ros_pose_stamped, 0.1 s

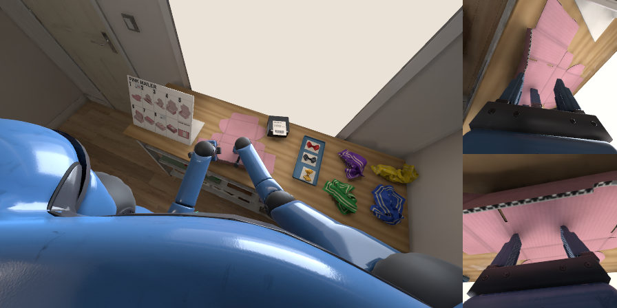R 557 60 19, 33 0 -94, -1 100 0, 80. L 486 201 104, 47 1 -88, 85 25 46, 61. Camera 91 15 883, 45 11 -88, 24 -97 0
right_pose: {position: {x: 0.5572, y: 0.0597, z: 0.0187}, orientation: {x: -0.005, y: 0.986, z: 0.001, w: 0.167}}
right_gripper: {position: 0.0800}
left_pose: {position: {x: 0.4861, y: 0.2011, z: 0.1038}, orientation: {x: 0.593, y: 0.768, z: 0.154, w: 0.187}}
left_gripper: {position: 0.0612}

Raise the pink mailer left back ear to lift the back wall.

right_pose: {position: {x: 0.5565, y: 0.0589, z: 0.0135}, orientation: {x: -0.005, y: 0.986, z: 0.001, w: 0.166}}
left_pose: {position: {x: 0.4933, y: 0.2036, z: 0.1027}, orientation: {x: 0.556, y: 0.801, z: 0.141, w: 0.173}}
left_gripper: {position: 0.0652}
